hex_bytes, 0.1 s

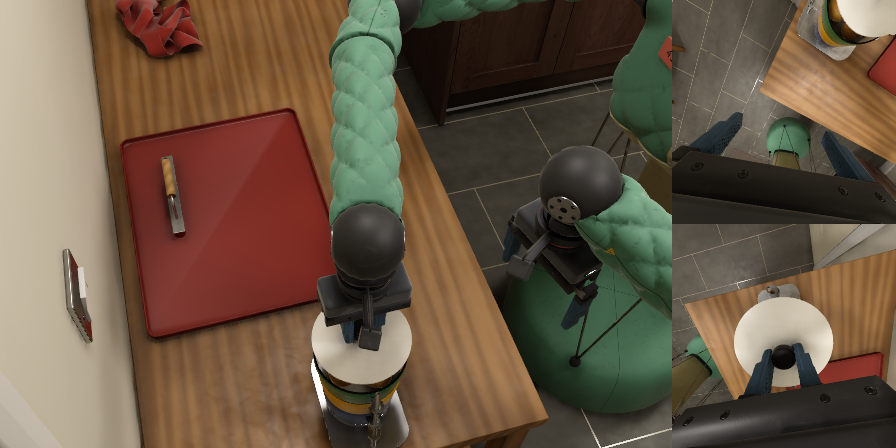R 35 927 501, 0 100 0, -96 -1 -27, 29. L 268 865 533, 0 100 0, -52 0 86, 110. Camera 1153, 0 81 59, 100 0 0

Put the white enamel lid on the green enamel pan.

7FE7FD84E800800801FFF7FF7FE800800800801000
